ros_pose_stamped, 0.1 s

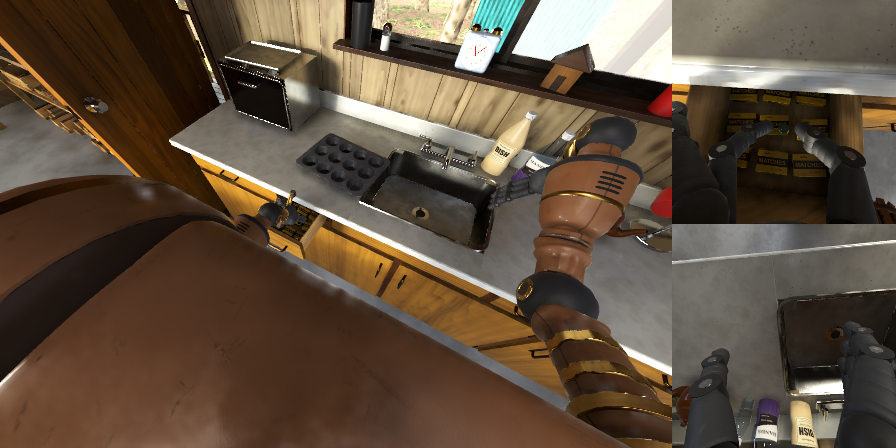R 699 -237 368, 0 0 -100, 0 100 0, 126, tips 0 -75 145, 23 74 147, 0 74 147, -23 74 147. L 523 454 88, 59 10 -80, 3 -99 -10, 25, tips 0 22 145, 23 -102 130, 0 -20 146, -23 -102 130. Camera 112 34 881, 48 26 -84, 49 -87 0
right_pose: {position: {x: 0.6991, y: -0.2367, z: 0.3676}, orientation: {x: 0.000, y: -1.000, z: 0.000, w: 0.001}}
right_gripper: {position: 0.1261}
right_thumb: {thumb_x: 0.0000, thumb_y: -0.0753, thumb_z: 0.1451}
right_index: {index_x: 0.0230, index_y: 0.0736, index_z: 0.1467}
right_middle: {middle_x: 0.0000, middle_y: 0.0736, middle_z: 0.1467}
right_ring: {ring_x: -0.0230, ring_y: 0.0736, ring_z: 0.1467}
left_pose: {position: {x: 0.5227, y: 0.4540, z: 0.0881}, orientation: {x: -0.950, y: 0.004, z: -0.309, w: 0.053}}
left_gripper: {position: 0.0248}
left_thumb: {thumb_x: 0.0000, thumb_y: 0.0221, thumb_z: 0.1447}
left_index: {index_x: 0.0230, index_y: -0.1016, index_z: 0.1296}
left_middle: {middle_x: 0.0000, middle_y: -0.0204, middle_z: 0.1462}
left_ring: {ring_x: -0.0230, ring_y: -0.1016, ring_z: 0.1296}

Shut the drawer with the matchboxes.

right_pose: {position: {x: 0.6991, y: -0.2367, z: 0.3677}, orientation: {x: 0.000, y: -1.000, z: 0.000, w: 0.000}}
left_pose: {position: {x: 0.5230, y: 0.4542, z: 0.1127}, orientation: {x: -0.950, y: 0.004, z: -0.309, w: 0.053}}
left_gripper: {position: 0.0250}
left_thumb: {thumb_x: 0.0000, thumb_y: 0.0223, thumb_z: 0.1446}
left_index: {index_x: 0.0230, index_y: -0.1019, index_z: 0.1292}
left_middle: {middle_x: 0.0000, middle_y: -0.0205, middle_z: 0.1462}
left_ring: {ring_x: -0.0230, ring_y: -0.1019, ring_z: 0.1292}
